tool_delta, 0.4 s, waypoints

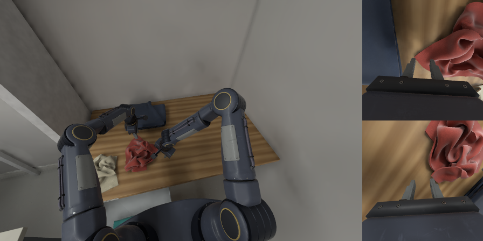R -111 747 401, -24 96 16, -79 -29 54, 36. L -300 749 545, 0 100 0, 14 0 -99, 36. Base. Head -12 48. Camera 1602, 0 75 67, 100 0 0

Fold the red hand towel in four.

R500501509497500497500 L500499510500500501500 B500500500 E500501
